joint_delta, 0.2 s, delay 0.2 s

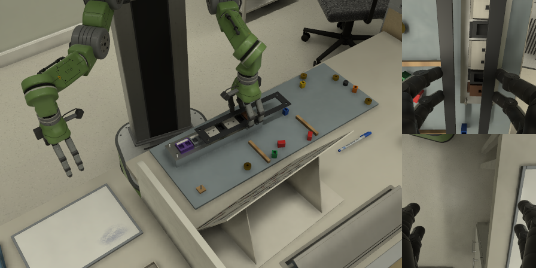R joints 35 -18 68 60 126 141 75, 407 -428 92, 0 0 -100, 97 25 0, 126, tips 18 -74 147, 18 74 147, -18 74 147, -18 -74 147. L joints -9 -30 91 39 44 -124 63, 465 132 89, 0 -1 -100, -99 -17 0, 67, tips 18 41 146, 18 -42 146, -18 -42 146, -18 41 146. Torso joints 682. Base. Camera 1370 -361 1129, -63 24 -74, 37 93 -2

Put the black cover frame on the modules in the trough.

R500500500500500500500500i500500500m500500500r500500500 L370565479437479529606485t500488498i500520497m500519498r500480497 B500500500
